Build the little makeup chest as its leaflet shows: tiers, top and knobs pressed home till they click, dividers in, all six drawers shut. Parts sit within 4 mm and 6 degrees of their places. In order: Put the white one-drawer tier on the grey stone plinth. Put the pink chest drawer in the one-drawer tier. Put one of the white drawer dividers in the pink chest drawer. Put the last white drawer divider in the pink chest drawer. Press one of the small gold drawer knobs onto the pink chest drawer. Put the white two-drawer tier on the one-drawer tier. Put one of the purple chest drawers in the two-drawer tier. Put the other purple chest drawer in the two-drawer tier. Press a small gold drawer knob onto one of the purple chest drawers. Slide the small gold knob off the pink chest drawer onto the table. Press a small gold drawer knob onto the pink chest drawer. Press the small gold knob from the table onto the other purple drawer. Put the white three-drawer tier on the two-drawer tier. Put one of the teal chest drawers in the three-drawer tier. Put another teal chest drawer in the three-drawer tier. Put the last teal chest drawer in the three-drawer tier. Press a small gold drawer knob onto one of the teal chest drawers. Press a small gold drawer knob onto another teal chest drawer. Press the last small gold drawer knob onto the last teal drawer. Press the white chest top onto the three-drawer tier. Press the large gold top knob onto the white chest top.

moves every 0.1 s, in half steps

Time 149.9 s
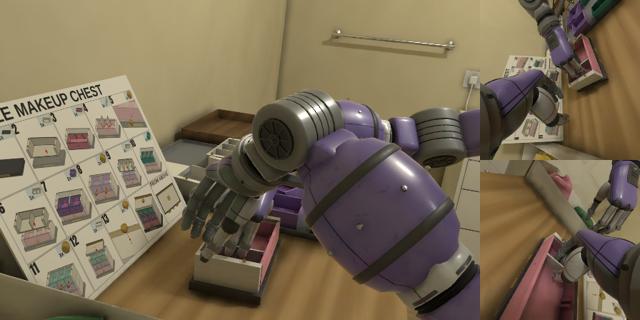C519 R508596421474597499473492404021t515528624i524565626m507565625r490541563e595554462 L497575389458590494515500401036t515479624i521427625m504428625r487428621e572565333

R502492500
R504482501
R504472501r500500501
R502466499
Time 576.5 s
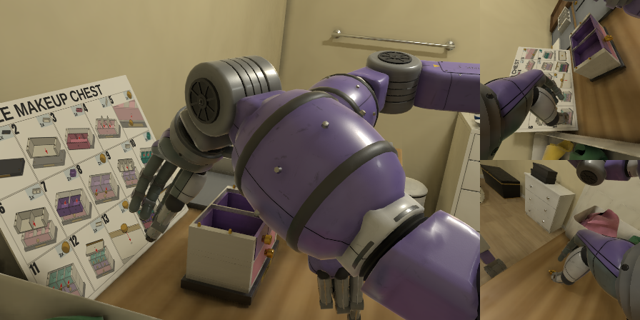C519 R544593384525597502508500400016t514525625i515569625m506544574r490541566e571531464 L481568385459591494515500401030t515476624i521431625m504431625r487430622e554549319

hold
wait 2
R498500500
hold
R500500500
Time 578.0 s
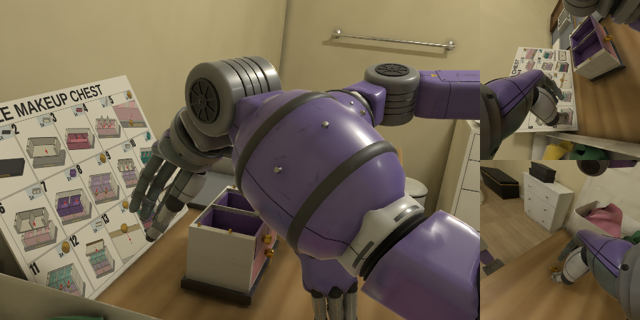C519 R544600384526597502506500400016t514525625i515569625m506544574r490541566e571535463 L481568385459591494515500401030t515476624i521431625m504431625r487430622e554549319

R500512500
R500508500
R500504500
hold
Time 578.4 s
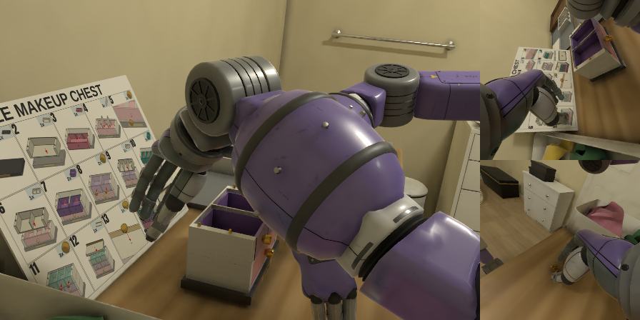C519 R544602384526597502506501400016t514525625i515569625m506544574r490541566e571535462 L481568385459591494515500401030t515476624i521431625m504431625r487430622e554549320

R500502500
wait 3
R500502500
hold
R500504500
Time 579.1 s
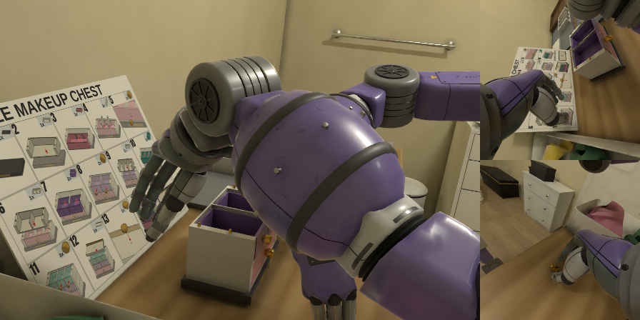C519 R544602384526597502506501400016t514525625i515569625m506544574r490541566e571536462 L481568385459591494515500401030t515476624i521431625m504431625r487430622e554549319

R500504500
R500504502
R500504502
hold
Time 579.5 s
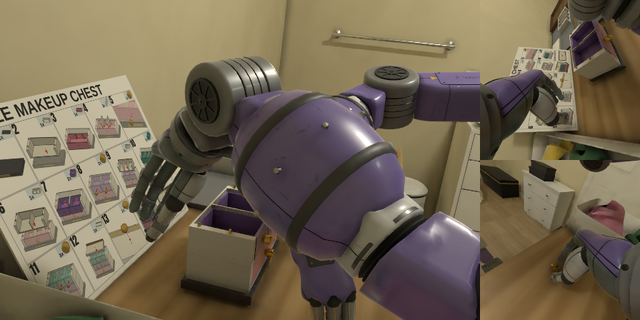C519 R544603384526597502506501400016t514525625i515569625m506544574r490541566e571536462 L481568385459591494515500401030t515476624i521431625m504431625r487430622e554549319

hold
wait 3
R500502500
hold
R500504498
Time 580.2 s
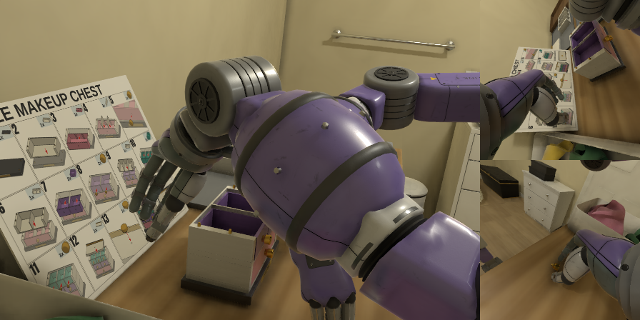C519 R544603384526597502506501400016t514525625i515569625m506544574r490541566e571537462 L481568385459591494515500401030t515476624i521431625m504431625r487430622e554549320

R498504500
hold
R500500500
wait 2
Rt501504500i500497500
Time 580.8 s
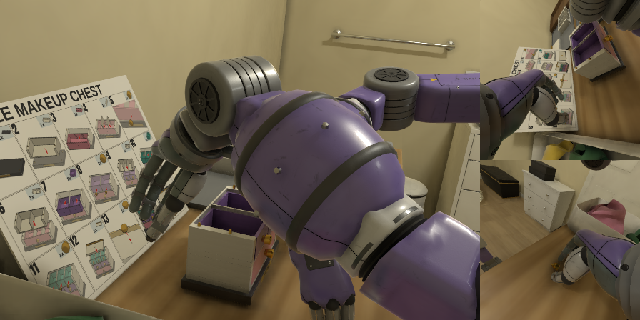C519 R544604384526597502506501400016t515525625i515569625m506544574r490541566e571537462 L481568385459591494515500401030t515476624i521431625m504431625r487430622e554549320

Rt501506500i500495500
Rt500506500i500495500
Rt500505500i500495500
Rt500505500i501494500
